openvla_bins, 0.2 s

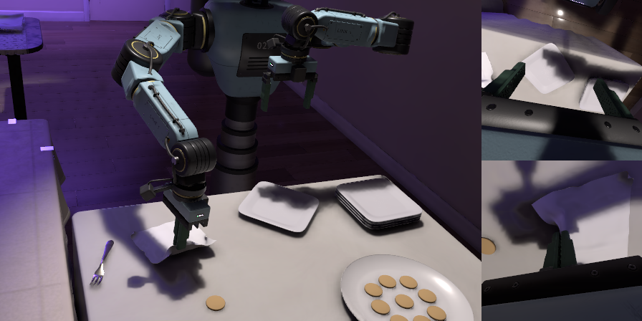R -131 175 1074, -18 87 45, -56 -47 68, 2. L 115 -143 1274, -11 86 49, 93 -9 37, 110. Camera 737, 11 -86 -49

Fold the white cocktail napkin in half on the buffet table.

118 108 134 119 130 123 0 128 128 128 128 128 128 255
